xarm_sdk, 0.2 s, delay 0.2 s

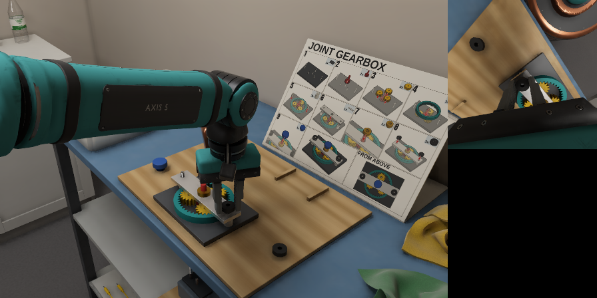R 504 -29 71, 0 0 -100, -75 67 0, 27. Camera -35 -408 591, 70 50 -51, 58 -81 -1
arm.set_servo_cartesian([504.2, -29.1, 71.0, 180.0, -0.1, -131.8])
arm.set_gripper_position(208)

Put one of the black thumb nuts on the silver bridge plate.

arm.set_servo_cartesian([504.4, -29.3, 70.2, 180.4, -0.1, -174.7])
arm.set_gripper_position(133)
